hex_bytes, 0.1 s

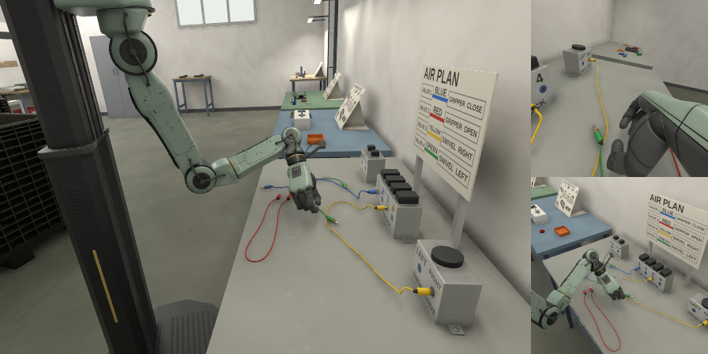R 147 500 911, 39 91 -11, -28 0 -96, 13, tips 23 34 129, 23 79 130, 8 52 89, -13 49 79. Base. Camera 1343, -2 38 92, 100 5 0

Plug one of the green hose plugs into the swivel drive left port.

83D7FD84D800800800E037FF7EE800800812801800800800800800800800800800
